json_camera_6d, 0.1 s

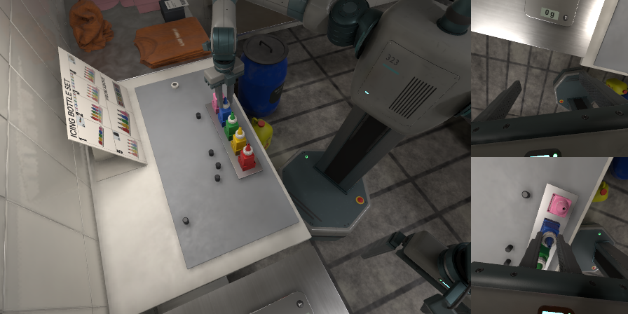R -40 -208 965, -2 49 87, 83 -47 29, 31. L 333 252 529, -2 49 87, -69 -64 35, 128. Base. Camera 876, 2 -49 -87
{"right": {"position": [-0.040, -0.208, 0.965], "rotation": [-0.555, -0.729, 0.400, 0.831, -0.474, 0.290], "gripper": 0.031}, "left": {"position": [0.333, 0.252, 0.529], "rotation": [-0.725, 0.595, -0.347, -0.688, -0.638, 0.345], "gripper": 0.128}, "base": [0.000, 0.000, 0.000]}

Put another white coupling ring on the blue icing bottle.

{"right": {"position": [-0.039, -0.207, 0.968], "rotation": [-0.529, -0.744, 0.408, 0.848, -0.451, 0.278], "gripper": 0.027}, "left": {"position": [0.333, 0.252, 0.529], "rotation": [-0.725, 0.595, -0.347, -0.688, -0.638, 0.345], "gripper": 0.128}, "base": [0.000, 0.000, 0.000]}
